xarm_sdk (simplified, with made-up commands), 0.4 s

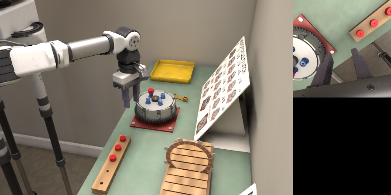R 622 -30 158, 1 -1 -100, -44 -90 0, 36. Base. Camera 895 -813 685, -23 82 -53, 97 25 -3
arm.set_servo_cartesian([622.1, -29.8, 157.7, 179.8, -0.4, -26.4])
arm.set_gripper_position(279)
base.move(0.0, 0.0, 0.0)

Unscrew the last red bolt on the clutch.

arm.set_servo_cartesian([637.0, 59.7, 155.4, 180.0, -0.2, -53.5])
